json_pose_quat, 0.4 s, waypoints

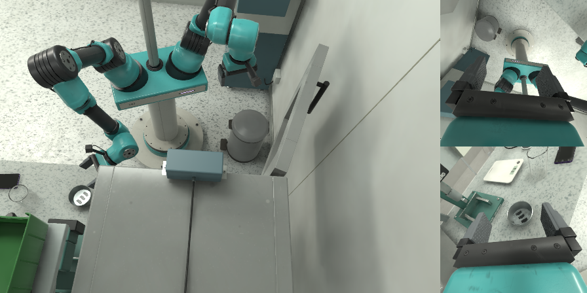R 545 -387 147, 26 -90 -35, -96 -21 -19, 94. L 487 210 502, 0 0 -100, 0 -100 0, 94. Camera 1086 -116 1363, -38 20 -90, 31 95 8
{"right": {"position": [0.545, -0.387, 0.147], "rotation": [0.294, 0.605, -0.556, 0.489], "gripper": 0.094}, "left": {"position": [0.487, 0.210, 0.502], "rotation": [0.000, 1.000, 0.000, 0.000], "gripper": 0.094}}

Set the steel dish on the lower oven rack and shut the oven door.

{"right": {"position": [0.559, -0.428, 0.055], "rotation": [0.317, 0.675, -0.406, 0.528]}}
